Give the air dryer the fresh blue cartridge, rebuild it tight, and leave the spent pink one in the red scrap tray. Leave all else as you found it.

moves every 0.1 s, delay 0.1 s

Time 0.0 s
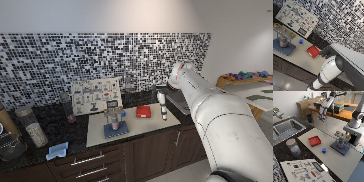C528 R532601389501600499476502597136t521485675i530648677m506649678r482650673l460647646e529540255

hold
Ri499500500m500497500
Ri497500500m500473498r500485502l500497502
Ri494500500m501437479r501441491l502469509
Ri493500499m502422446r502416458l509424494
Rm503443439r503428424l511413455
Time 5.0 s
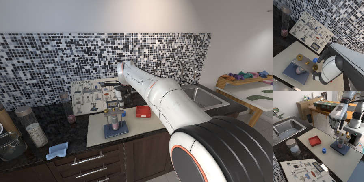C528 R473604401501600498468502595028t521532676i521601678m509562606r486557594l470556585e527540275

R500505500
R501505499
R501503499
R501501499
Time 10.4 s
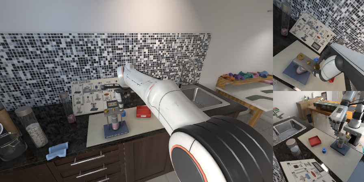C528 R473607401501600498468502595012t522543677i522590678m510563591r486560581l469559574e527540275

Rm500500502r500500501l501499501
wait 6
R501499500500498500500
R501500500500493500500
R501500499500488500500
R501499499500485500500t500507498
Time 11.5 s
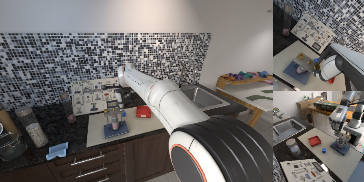C528 R473607401501600498461502592012t522543677i522589678m510563592r486560582l469558574e527540276

R501500500500485501500t499508498i500493498r500501499
R501500500500485501500t499509498i501491498m500500499r500501498l500501499
R501499500500485501500t499510497i501491498m500501498
R501499500500485501500t499511497i502490497
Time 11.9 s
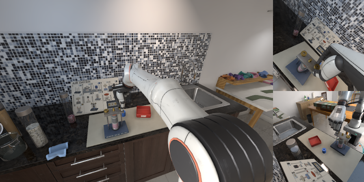C528 R473607401502600499441502580012t523543677i522589678m510563591r486560581l469559573e527541279

R501499499500485500500t499513496i502489497r500501499l500500499
R501499500500485500500
R501499499500485501500
R501499499499485501500m500500499
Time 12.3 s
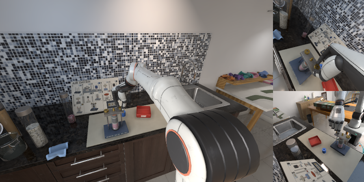C528 R473607401502600500424502565012t522543676i522588678m510564590r486561580l468559572e527541283

R501499500499485501500
R501500500499485500500
R501499499500485500500
R501499499500485500500
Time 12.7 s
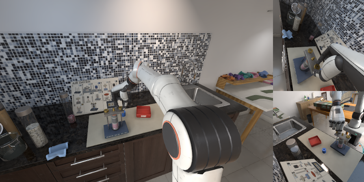C528 R473607400502600500411502545012t522543676i522589678m510564589r486561580l468559572e526543289

R501499500499485500500
R501500499499485500500
R501500499499486501500
R501500499499492500500
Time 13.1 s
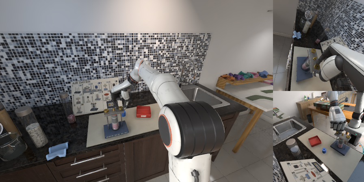C528 R473607400501600501403501524012t522543676i522589678m510564589r486561580l468559572e525545296

hold
hold
Rt499510497i501490497r499500499
R501500499500495500500t499512497i501488497
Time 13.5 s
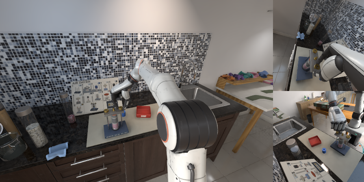C528 R473607400501600500402501520012t522543676i522589678m510564589r486561580l468559572e525546297

R501500499500488500500t499508498i501492498
R501499500500484500500t499507499i501493499
R501500499500483500500t499508498i501492498
R501500499499484500500t499510498i501491498
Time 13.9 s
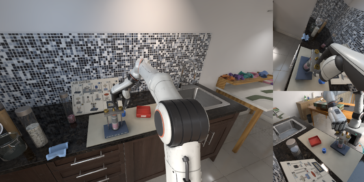C528 R473607400501600501400501498012t522543677i522589678m510564589r485561579l468559572e524548304

R501500500499484500500t499511497i502489497
R501499499499484500500t499512497i502488496
R500499499499485500500
R500500499500486500500
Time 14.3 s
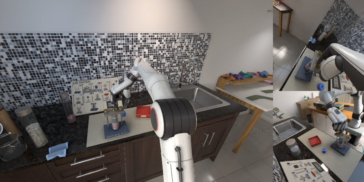C528 R473607400500600501403501475012t521543676i522589678m510564589r485561579l468559572e523553312

R501499499500492499500t500512497
hold
R500499499499500500500
Rt499508498i501492498
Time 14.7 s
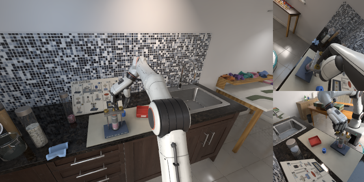C528 R474607400501600501405501468012t521543676i522589677m510564589r485561579l468559572e522555315

R501499499500500500500t500504499i501496499
Rt500501500i500499500
Rt500499500i500501500
Rt500499500
Rt500498500i500502500
Rt500498500i500502500
Rt500497500i500503500
Ri500502500m500498504r500498503l501498503
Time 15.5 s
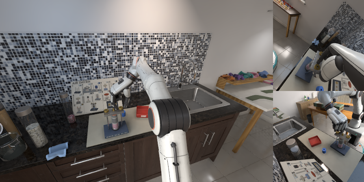C528 R474607400501600501405501468016t521540677i522592678m510564589r485561579l468559572e522555315

Rm500498510r500499505l501499505
Ri500501500r500498505l501499504
Rl500499502
Ri499501500m499500503r500500503l500500502
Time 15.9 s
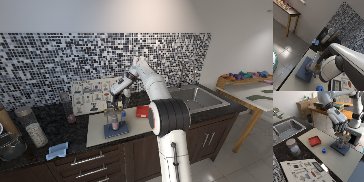C528 R474607400501600501405501468018t521539677i522593678m510562598r485559585l469558577e522555315

Rr500500503l500500502
Ri499501500l501500502
Rr500499502
Rl501499501
Rl501499501
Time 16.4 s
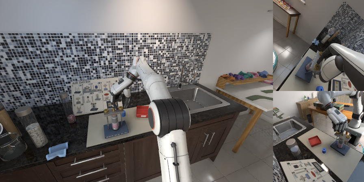C528 R474607400501600501405501468018t521538677i521594678m509562600r485558588l469557579e522555315

hold
Ri499501501
hold
R500499499500502500500
R500499499500507500500i500501500
R501500499501513500500
R501499499501515500500
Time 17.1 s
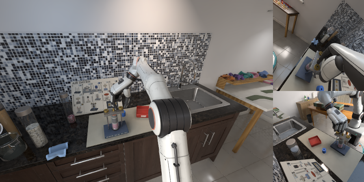C528 R473607400501600500403501475018t521538677i522593678m509562600r485558588l470556580e523552311

R500499500501516500500
R500499500501516500500
R501499499501516500500
R501499499501516500500
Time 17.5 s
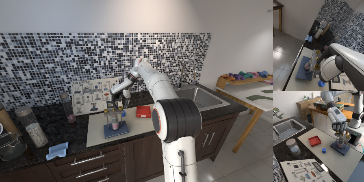C528 R473607400502600500400502496018t521538677i522595678m509562600r485558588l470556580e524549305

R501499499501517500500i499501499
R500499499501518500500
R500499499501518500500
R501499499501518500500i500500501m500500501r500500501l500500501
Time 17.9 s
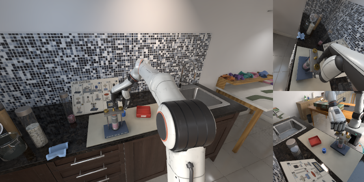C528 R473607400502600499403502523019t521538677i521595677m509562600r485558588l470556580e525545297

R501499499501519500500i500499501r500499502l500500502
R501499499501520500500m500500502
R501499499501521500500
R501499498501521499500
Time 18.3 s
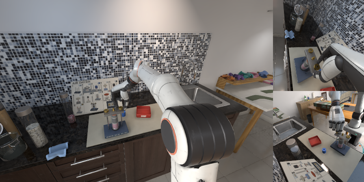C528 R473607401501600498413502550018t521538677i521595678m509561601r486557590l469556581e526543288

R501500498501521499500
R501500499501522499500i500499499
R501500499501523499500
R500499499501523499500
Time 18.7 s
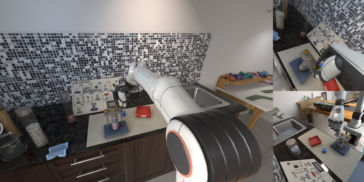C528 R473607401501600498439503579018t521538677i522594678m509561602r486557590l469556582e527540278

R501499499501519499500
R501499500501516499500
R500499500501515499500i500501501m500500502r500500502l501500502
R500499499500514499500
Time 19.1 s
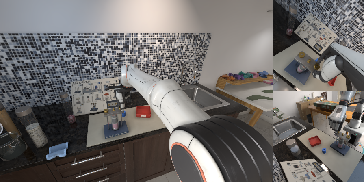C528 R473607401501600498464502593018t521538677i522594677m509562602r486557590l469556582e527540275

R501499499500515499500m500500502r500500502
R501499500500515499500m500500502l500500501
R500499499500515500500r500500501
R500499499500516500500
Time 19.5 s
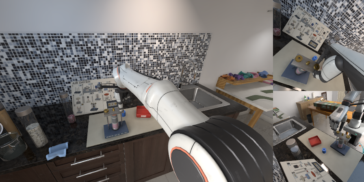C528 R474607401501600498486502599018t521538677i522595678m509561604r486557593l470556584e526540275

R501499499500517499500
R500499500500517499500r500500501
R500500500500517499500
R501500499499517499500
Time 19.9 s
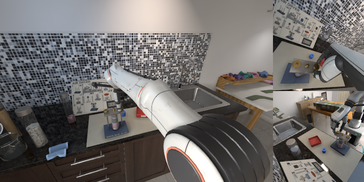C528 R473606401500600498509502600018t521538677i522595678m509561605r486557593l470556584e525540276

R501500499499518499500
R501500499499519499500
R500500499500519499500
R501500500499519499500
